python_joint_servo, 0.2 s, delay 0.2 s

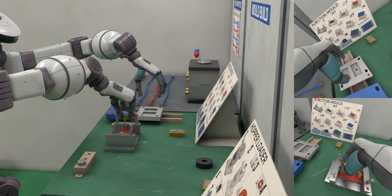R joints -23 112 69 128 66 -60 93, 714 -217 905, 11 39 -92, 96 -29 0, 2, tips 22 42 153, 24 73 155, 9 56 78. L joints 137 35 -86 99 69 -74 52, 844 27 930, 1 0 -100, -97 26 -1, 67, tips 21 -14 153, 33 -102 154, 9 -102 154. Torso joints 222. Camera 598 -1798 1381, 12 96 -25, 99 -13 -1
right.servo_j([-0.409, 1.958, 1.199, 2.229, 1.150, -1.046, 1.629])
right.gripper.move(0.002)
right.move_thumb(0.022, 0.042, 0.153)
right.move_index(0.024, 0.073, 0.155)
right.move_middle(0.009, 0.056, 0.078)
left.servo_j([2.392, 0.614, -1.495, 1.736, 1.201, -1.290, 0.912])
left.gripper.move(0.067)
left.move_thumb(0.021, -0.014, 0.153)
left.move_index(0.033, -0.102, 0.154)
left.move_middle(0.009, -0.102, 0.154)
torso.move(0.222)

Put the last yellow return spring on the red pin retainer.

right.servo_j([-0.436, 1.952, 1.171, 2.239, 1.094, -1.017, 1.656])
right.gripper.move(0.000)
right.move_thumb(0.022, 0.049, 0.151)
right.move_index(0.025, 0.066, 0.153)
